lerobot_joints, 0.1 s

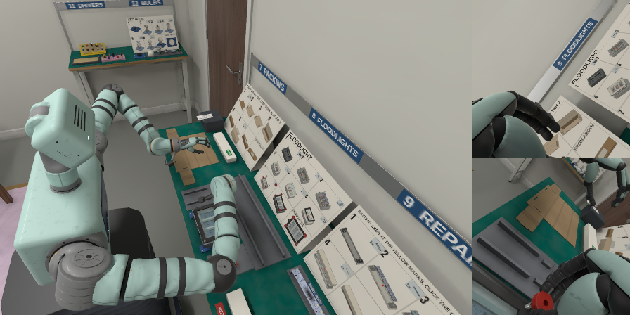R joints 75 30 -64 92 95 -67 10, 474 69 87, 0 0 -100, 18 98 0, 18, tips 13 23 104, 18 54 105, 3 54 105. L joints 67 93 -93 136 -18 -71 138, 499 291 168, 76 -1 -65, -63 18 -75, 31, tips 13 -17 104, 17 -61 105, 3 -61 106. Torso joints 225. Base. Camera 268 -573 920, 30 68 -67, 93 -38 4
{"right_j1.pos": 75.3, "right_j2.pos": 30.1, "right_j3.pos": -63.7, "right_j4.pos": 91.8, "right_j5.pos": 95.3, "right_j6.pos": -66.8, "right_j7.pos": 10.4, "right_grip.pos": 22, "right_thumb_x.pos": 12.8, "right_thumb_y.pos": 23.3, "right_thumb_z.pos": 104.4, "right_index_x.pos": 18.2, "right_index_y.pos": 53.9, "right_index_z.pos": 105.3, "right_middle_x.pos": 3.3, "right_middle_y.pos": 53.7, "right_middle_z.pos": 105.3, "left_j1.pos": 67.2, "left_j2.pos": 92.9, "left_j3.pos": -92.9, "left_j4.pos": 135.6, "left_j5.pos": -18.0, "left_j6.pos": -71.3, "left_j7.pos": 137.5, "left_grip.pos": 39, "left_thumb_x.pos": 12.8, "left_thumb_y.pos": -17.3, "left_thumb_z.pos": 104.4, "left_index_x.pos": 17.5, "left_index_y.pos": -61.1, "left_index_z.pos": 105.4, "left_middle_x.pos": 3.4, "left_middle_y.pos": -61.0, "left_middle_z.pos": 105.6, "t1.pos": 225.4, "forward.pos": 0.0, "left.pos": 0.0, "turn_left.pos": 0.0}

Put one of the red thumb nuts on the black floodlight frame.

{"right_j1.pos": 74.6, "right_j2.pos": 28.4, "right_j3.pos": -64.3, "right_j4.pos": 89.9, "right_j5.pos": 93.5, "right_j6.pos": -65.7, "right_j7.pos": 9.4, "right_grip.pos": 4, "right_thumb_x.pos": 13.3, "right_thumb_y.pos": 36.6, "right_thumb_z.pos": 100.8, "right_index_x.pos": 17.6, "right_index_y.pos": 46.5, "right_index_z.pos": 103.1, "right_middle_x.pos": 3.2, "right_middle_y.pos": 48.2, "right_middle_z.pos": 103.3, "left_j1.pos": 67.2, "left_j2.pos": 92.9, "left_j3.pos": -92.9, "left_j4.pos": 135.6, "left_j5.pos": -18.0, "left_j6.pos": -71.3, "left_j7.pos": 137.5, "left_grip.pos": 39, "left_thumb_x.pos": 12.9, "left_thumb_y.pos": -17.2, "left_thumb_z.pos": 104.5, "left_index_x.pos": 17.4, "left_index_y.pos": -61.1, "left_index_z.pos": 105.4, "left_middle_x.pos": 3.4, "left_middle_y.pos": -61.0, "left_middle_z.pos": 105.5, "t1.pos": 225.4, "forward.pos": 0.3, "left.pos": -0.1, "turn_left.pos": 0.0}
